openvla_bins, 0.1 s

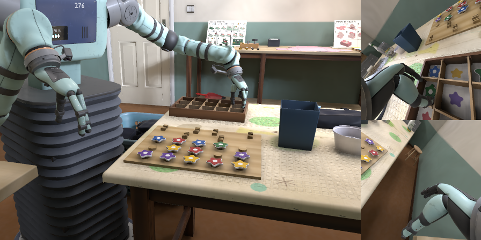R -218 7 578, 0 95 32, 77 21 -61, 81, tips 13 -10 103, 18 89 104, 3 89 105. L 232 -64 1163, -6 95 31, -55 -29 78, 29, tips 12 -11 104, 13 -67 105, 5 -38 53. Base. Camera 364, 0 -95 -32

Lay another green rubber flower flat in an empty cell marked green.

128 128 128 128 128 128 255 128 128 128 128 128 128 128 128 128 127 126 125 128 128 128 98 128 128 128 128 128 128 128 128 128 128 128 128
